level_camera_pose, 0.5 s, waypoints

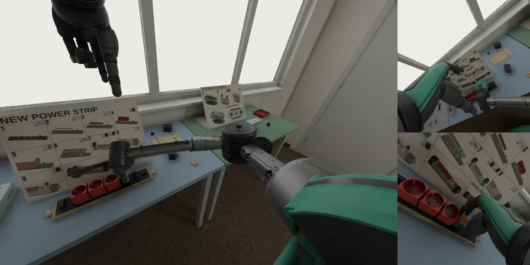R -262 460 347, 0 100 2, -56 -1 83, 25, tips 14 26 124, 23 66 125, 6 66 125, -10 43 56, -22 41 51. L -181 84 298, 0 100 0, 57 0 -82, 96, tips 15 12 123, 23 -105 124, 6 -106 125, -10 -40 67, -21 -39 62. Base. Camera 509, 5 55 83, 100 -9 0
R435615337500600502444499583025t500500500i500500500m500500500r500500500l500500500 L455521325500600500557500418096t500500500i500500500m500500500r500500500l500500500 B500500500

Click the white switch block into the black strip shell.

R435613337501600501444500583032t500496500i500504500m500504500r500499499l501499501 L432533319500600500577500436072t500484501i500516501m500515500l500500497
